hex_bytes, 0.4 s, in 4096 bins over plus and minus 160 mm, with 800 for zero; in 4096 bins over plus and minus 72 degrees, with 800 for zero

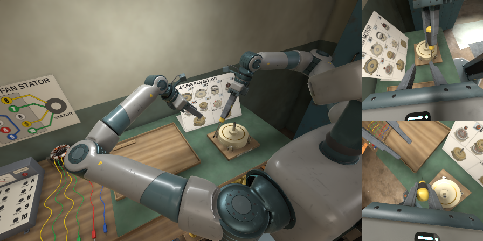R 171 528 669, -37 91 -17, 46 34 82, 29. L 34 498 659, 59 76 28, 43 0 -90, 46. Base. Camera 775, -5 63 77, 100 8 0

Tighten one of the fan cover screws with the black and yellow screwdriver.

60C78980C6D0683518FFF7FD8017FD800800800A34800800800
